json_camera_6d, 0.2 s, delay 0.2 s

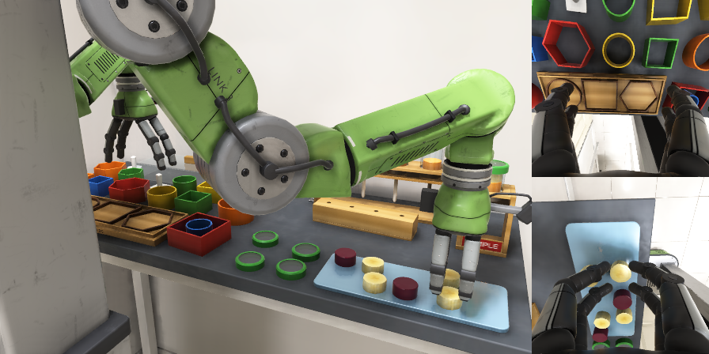R 268 151 618, 2 95 31, -45 29 -85, 25, tips 19 -21 146, 18 20 147, -18 20 146, -18 -20 147. L -277 -41 941, 2 95 31, 90 12 -43, 126, tips 18 74 147, 18 -74 147, -18 -74 147, -18 74 147. Base. Camera 387, -2 -95 -31
{"right": {"position": [0.268, 0.151, 0.618], "rotation": [0.893, 0.123, -0.433, -0.449, 0.288, -0.846], "gripper": 0.025, "thumb": [0.019, -0.021, 0.146], "index": [0.018, 0.020, 0.147], "middle": [-0.018, 0.020, 0.146], "ring": [-0.018, -0.020, 0.147]}, "left": {"position": [-0.277, -0.041, 0.941], "rotation": [0.441, -0.288, 0.850, 0.897, 0.120, -0.425], "gripper": 0.126, "thumb": [0.018, 0.074, 0.147], "index": [0.018, -0.074, 0.147], "middle": [-0.018, -0.074, 0.147], "ring": [-0.018, 0.074, 0.147]}, "base": [0.000, 0.000, 0.000]}

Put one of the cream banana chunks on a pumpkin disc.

{"right": {"position": [0.268, 0.164, 0.623], "rotation": [0.893, 0.122, -0.432, -0.449, 0.289, -0.846], "gripper": 0.026, "thumb": [0.019, -0.021, 0.147], "index": [0.018, 0.021, 0.147], "middle": [-0.018, 0.021, 0.147], "ring": [-0.018, -0.021, 0.147]}, "left": {"position": [-0.277, -0.041, 0.941], "rotation": [0.441, -0.288, 0.850, 0.897, 0.120, -0.425], "gripper": 0.126, "thumb": [0.018, 0.074, 0.147], "index": [0.018, -0.074, 0.147], "middle": [-0.018, -0.074, 0.147], "ring": [-0.018, 0.074, 0.147]}, "base": [0.000, 0.000, 0.000]}
